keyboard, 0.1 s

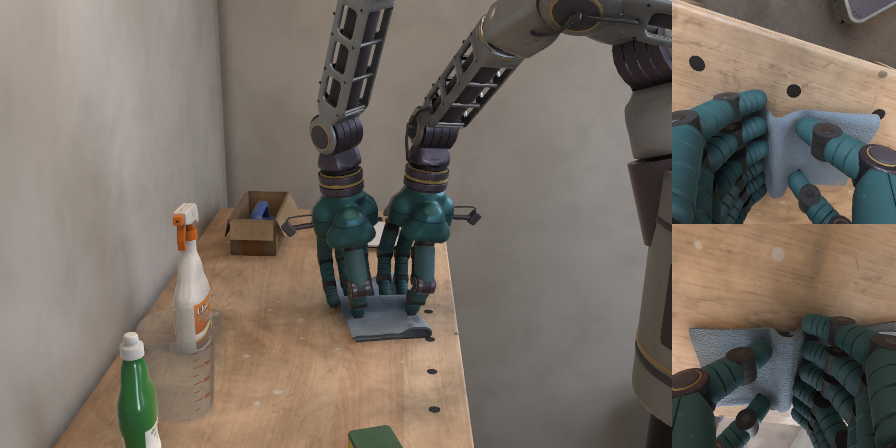R 33 667 1453, 10 99 6, -19 -4 98, 36, tips 0 -30 228, 37 34 233, 0 34 233, -37 34 233. L 142 667 1466, -11 99 2, 19 4 -98, 35, tips 0 30 228, 37 -33 233, 0 -34 233, -37 -33 233. Camera 699, 0 33 94, 100 0 0

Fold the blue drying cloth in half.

R> thumb 0 -2 1 L> z2 thumb 0 2 0
